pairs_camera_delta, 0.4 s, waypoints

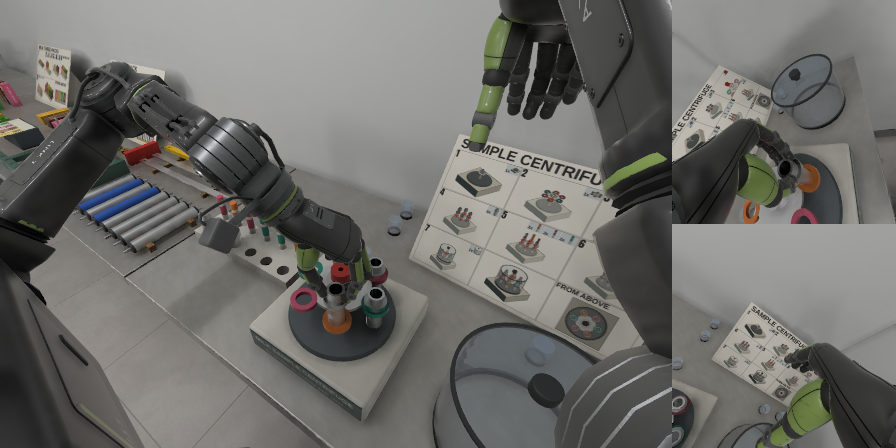R 173 -108 333, 2 78 62, 67 -48 57, 96, tips 15 -12 123, 21 106 124, 4 106 125, -13 107 122, -28 104 102. L -1 91 443, 6 79 61, -99 -1 10, 17, tips 15 -31 124, 23 -62 125, 6 -62 125, -10 -43 56, -22 -41 51. Base. Camera 550, -3 -78 -62

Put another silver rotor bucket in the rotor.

R: position x=+0 y=+0 z=+0 rotation rx=-0.1 ry=+0.0 rz=+0.0 | L: position x=+0 y=+6 z=+4 grip=-15 thumb thumb_x=+2 thumb_y=-19 thumb_z=-6 index index_x=-2 index_y=+10 index_z=-3 middle middle_x=+0 middle_y=+9 middle_z=-4 ring ring_x=+0 ring_y=+0 ring_z=+0 little little_x=+0 little_y=+0 little_z=+0 | base forward=+0 left=+0 turn_left=+0.0
